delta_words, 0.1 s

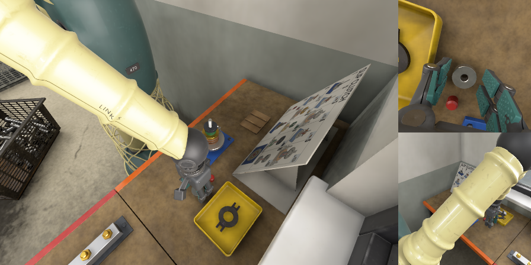R -46 558 216, 0 100 0, -74 0 68, 55. Base. Camera 588, -6 79 61, 100 7 0

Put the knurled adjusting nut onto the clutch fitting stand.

R down 6 close 5 B500500500
